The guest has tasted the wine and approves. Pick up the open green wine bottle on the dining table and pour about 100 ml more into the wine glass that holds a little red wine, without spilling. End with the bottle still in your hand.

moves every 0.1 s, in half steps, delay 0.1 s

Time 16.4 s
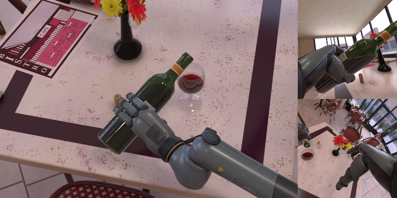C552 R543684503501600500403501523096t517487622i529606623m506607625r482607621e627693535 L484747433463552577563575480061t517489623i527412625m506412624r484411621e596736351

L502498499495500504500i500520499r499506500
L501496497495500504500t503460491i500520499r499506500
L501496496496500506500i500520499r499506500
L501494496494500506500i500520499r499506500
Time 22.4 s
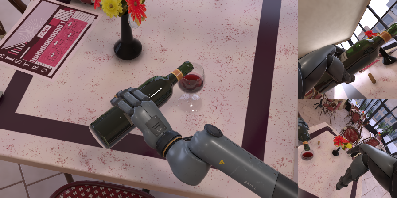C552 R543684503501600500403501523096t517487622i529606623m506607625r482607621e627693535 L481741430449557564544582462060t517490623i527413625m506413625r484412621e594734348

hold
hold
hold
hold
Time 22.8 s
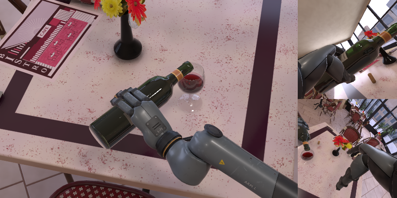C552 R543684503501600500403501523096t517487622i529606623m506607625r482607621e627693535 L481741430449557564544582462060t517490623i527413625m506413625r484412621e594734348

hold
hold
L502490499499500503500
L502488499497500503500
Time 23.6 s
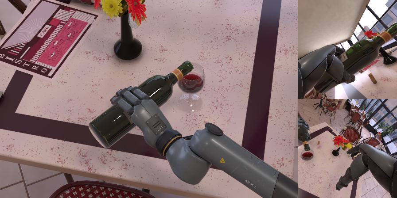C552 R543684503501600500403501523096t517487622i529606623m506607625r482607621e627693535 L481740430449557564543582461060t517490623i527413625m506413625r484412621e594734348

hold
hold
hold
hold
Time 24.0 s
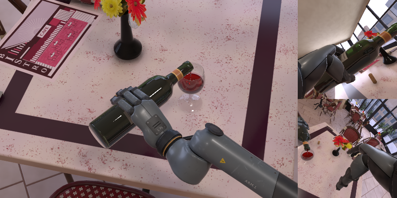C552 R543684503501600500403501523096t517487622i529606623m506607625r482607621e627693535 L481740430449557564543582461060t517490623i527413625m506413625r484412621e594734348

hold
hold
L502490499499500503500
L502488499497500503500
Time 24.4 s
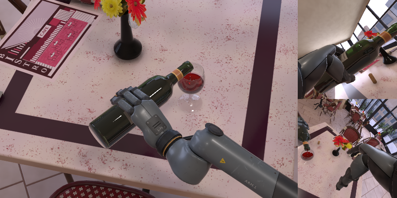C552 R543684503501600500403501523096t517487622i529606623m506607625r482607621e627693535 L481740430449557564543582461060t517490623i527413625m506413625r484412621e594734348

hold
hold
hold
hold
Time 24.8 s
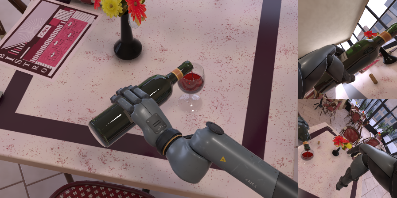C552 R543684503501600500403501523096t517487622i529606623m506607625r482607621e627693535 L481740430448557563542582460060t517490623i527413625m506413625r484412621e594734348

hold
hold
hold
hold
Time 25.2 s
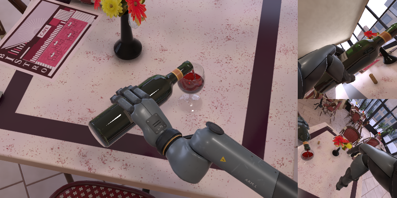C552 R543684503501600500403501523096t517487622i529606623m506607625r482607621e627693535 L481740430448557563542582460060t517490623i527413625m506413625r484412621e594734348

hold
hold
hold
L503490497499500503500
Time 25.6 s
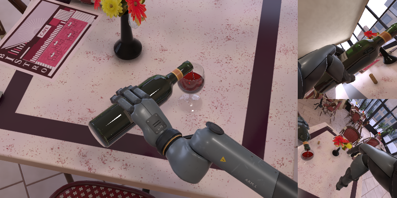C552 R543684503501600500403501523096t517487622i529606623m506607625r482607621e627693535 L481740430448557563542582460060t517490623i527413625m506413625r484412621e594734348

L503488497497500503500
hold
L502492499
hold
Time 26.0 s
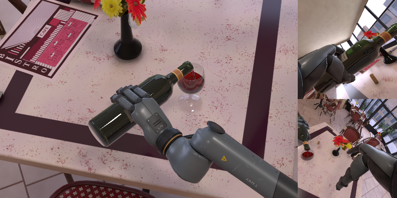C552 R543684503501600500403501523096t517487622i529606623m506607625r482607621e627693535 L481739430447557562541582459060t517490623i527413625m506413625r484412621e594734347

hold
hold
hold
hold
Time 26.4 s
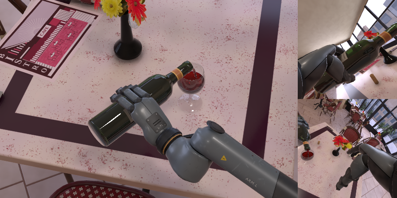C552 R543684503501600500403501523096t517487622i529606623m506607625r482607621e627693535 L481739430447557562541582459060t517490623i527413625m506413625r484412621e594734347

hold
hold
hold
hold
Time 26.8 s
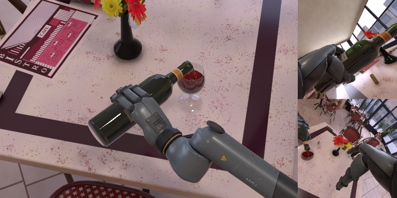C552 R543684503501600500403501523096t517487622i529606623m506607625r482607621e627693535 L481739430447557562541582459060t517490623i527413625m506413625r484412621e594734347

hold
L504492499
hold
hold
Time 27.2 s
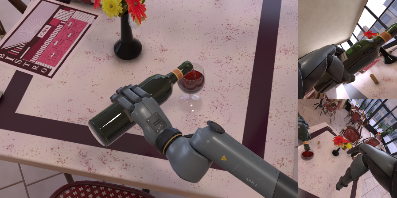C552 R543684503501600500403501523096t517487622i529606623m506607625r482607621e627693535 L481739430447557562541582459060t517490623i527413625m506413625r484412621e594734347

hold
hold
L501494497
hold
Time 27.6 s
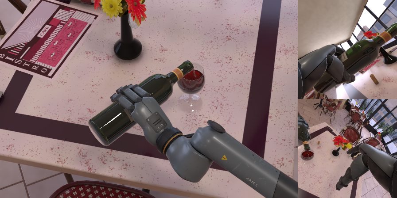C552 R543684503501600500403501523096t517487622i529606623m506607625r482607621e627693535 L481738430447557562541582459060t517490623i527413625m506413625r484412621e594734347

L501494497
L502496499
hold
hold
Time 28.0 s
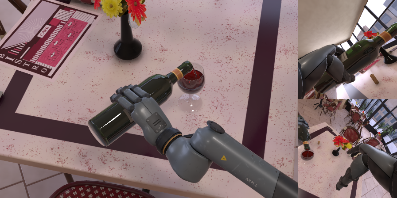C552 R543684503501600500403501523096t517487622i529606623m506607625r482607621e627693535 L481739430447558562541582459060t517490623i527413625m506413625r484412621e594734347

hold
hold
hold
hold
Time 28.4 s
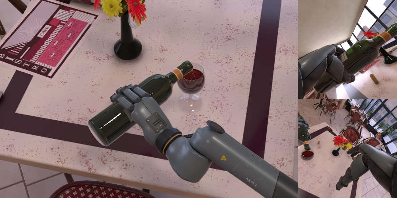C552 R543684503501600500403501523096t517487622i529606623m506607625r482607621e627693535 L481739430447557562541582459060t517490623i527413625m506413625r484412621e594734347

hold
hold
L501492497499500503500
hold
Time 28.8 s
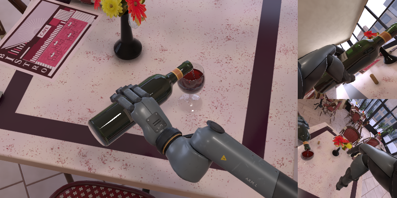C552 R543684503501600500403501523096t517487622i529606623m506607625r482607621e627693535 L481739430447557562541582459060t517490623i527413625m506413625r484412621e594734348

hold
L504494499
hold
hold
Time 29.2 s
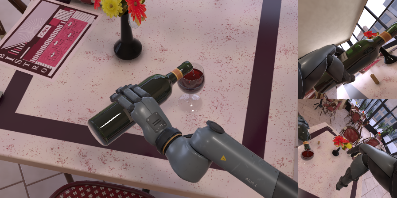C552 R543684503501600500403501523096t517487622i529606623m506607625r482607621e627693535 L481738430446557562540582459060t517490623i527413625m506413625r484412621e594734347

hold
hold
hold
hold
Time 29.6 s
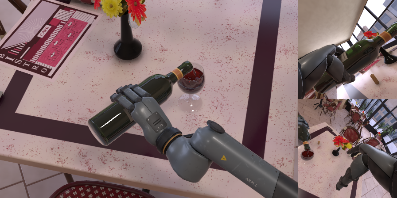C552 R543684503501600500403501523096t517487622i529606623m506607625r482607621e627693535 L481738430446557562540582459060t517490623i527413625m506413625r484412621e594734347

L504492499498500501500
hold
L501492497
hold
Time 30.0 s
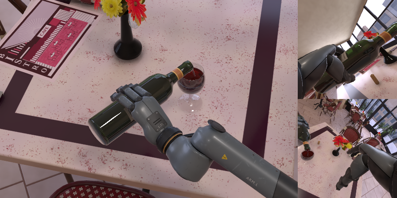C552 R543684503501600500403501523096t517487622i529606623m506607625r482607621e627693535 L481738430446557562540582458060t517490623i527413625m506413625r484412621e594734347

hold
hold
hold
hold
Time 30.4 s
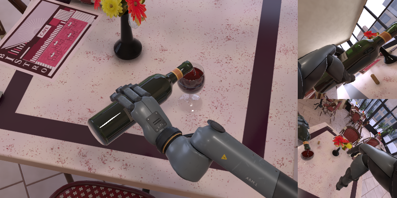C552 R543684503501600500403501523096t517487622i529606623m506607625r482607621e627693535 L481738430446557562540582458060t517490623i527413625m506413625r484412621e594733347

hold
L504506499504500494500
L504518499509500489500
L502524499511500488500
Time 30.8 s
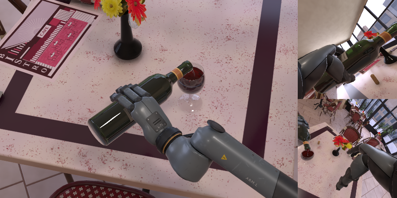C552 R543684503501600500403501523096t517487622i529606623m506607625r482607621e627693535 L481739430447557563541582460060t517490623i527413625m506413625r484412621e594734347

L503520501513500487500
L507518502512502485500
L510516503511500488500
L508510504509500489500
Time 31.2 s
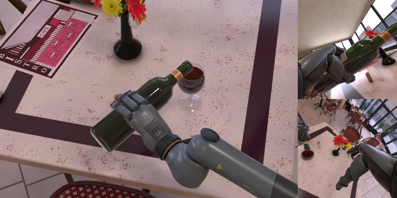C552 R543684503501600500403501523096t517487622i529606623m506607625r482607621e627693535 L482745431453556568549581467060t517490623i527413625m506413625r484412621e595735350

L507504502509500489500
L504498501
hold
hold
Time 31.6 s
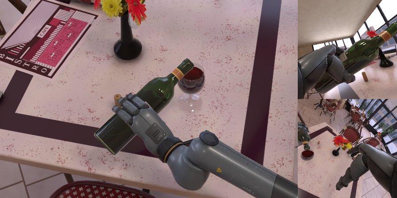C552 R543684503501600500403501523096t517487622i529606623m506607625r482607621e627693535 L483747432457555572555579472060t517490623i527413625m506413625r484412621e596736351

L501494497
hold
hold
hold
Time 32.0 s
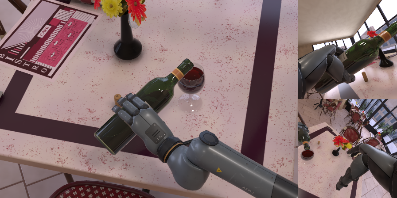C552 R543684503501600500403501523096t517487622i529606623m506607625r482607621e627693535 L483747432457555572555579472060t517490623i527413625m506413625r484412621e596736351

hold
hold
hold
hold
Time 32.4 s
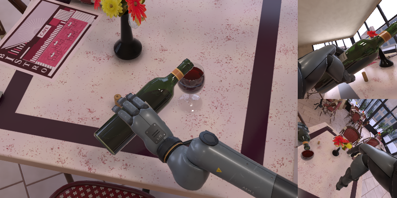C552 R543684503501600500403501523096t517487622i529606623m506607625r482607621e627693535 L483747432457555572555579472060t517490623i527413625m506413625r484412621e596736351

hold
hold
hold
L502492499501500497500
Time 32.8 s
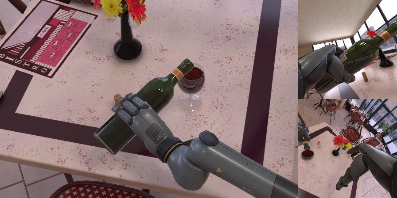C552 R543684503501600500403501523096t517487622i529606623m506607625r482607621e627693535 L483747432457555572555579472060t517490623i527413625m506413625r484412621e596736351

L503490501503500497500
L503486503504500494500e494496494
L503484503507500491500e493494492
L501482504509500490500e491494493
